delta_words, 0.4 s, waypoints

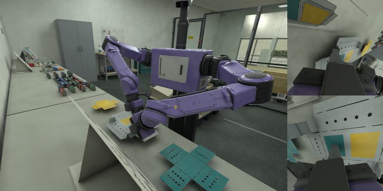R -24 383 612, 19 95 -23, -61 30 73, 0. L -42 375 516, -42 77 48, -50 -63 59, 0. Base. Camera 426, 1 35 94, 100 -2 0

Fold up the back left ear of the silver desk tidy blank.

R left 1 down 15 tipaway 0 L left 6 up 1 away 4 tipaway 1 B500500500
